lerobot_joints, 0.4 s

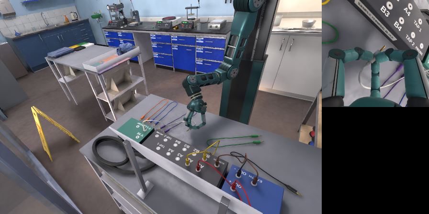R joints 27 5 95 49 -95 42, 508 -76 884, 64 3 -77, 18 -98 11, 9, tips 0 -14 137, 8 5 134, -13 7 137. Torso joints 759. Base. Camera 1043 224 1503, -59 -54 -60, -59 79 -12
{"j1.pos": 27.4, "j2.pos": 5.2, "j3.pos": 94.9, "j4.pos": 49.0, "j5.pos": -94.7, "j6.pos": 42.4, "grip.pos": 6, "thumb_x.pos": 0.0, "thumb_y.pos": -14.4, "thumb_z.pos": 136.7, "index_x.pos": 7.8, "index_y.pos": 4.5, "index_z.pos": 134.0, "middle_x.pos": -12.6, "middle_y.pos": 7.3, "middle_z.pos": 136.8, "t1.pos": 759.4, "forward.pos": 0.0, "left.pos": 0.0, "turn_left.pos": 0.0}

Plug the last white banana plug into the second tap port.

{"j1.pos": 28.6, "j2.pos": 5.9, "j3.pos": 93.9, "j4.pos": 55.3, "j5.pos": -88.3, "j6.pos": 55.9, "grip.pos": 0, "thumb_x.pos": 0.0, "thumb_y.pos": -11.3, "thumb_z.pos": 134.7, "index_x.pos": 7.2, "index_y.pos": 4.7, "index_z.pos": 134.0, "middle_x.pos": -8.5, "middle_y.pos": 4.8, "middle_z.pos": 133.9, "t1.pos": 759.4, "forward.pos": -0.1, "left.pos": 0.0, "turn_left.pos": 0.0}
